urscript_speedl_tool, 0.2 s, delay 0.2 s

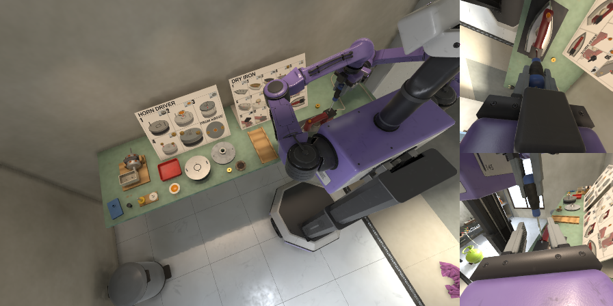R 484 866 745, -67 6 -74, -74 0 68, 43. L 421 816 676, -1 100 -1, -55 0 84, 29. Base. Camera 1108, -8 90 43, 100 9 0

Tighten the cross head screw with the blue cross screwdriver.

speedl(in_tool([0.000, 0.000, 0.000, 0.00, 0.00, 0.00]), a=5) # right
rq_move(138) # right
speedl(in_tool([-0.001, -0.001, -0.001, 0.02, 0.00, -2.15]), a=5) # left
rq_move(191) # left
set_base([0.000, 0.000, 0.00])
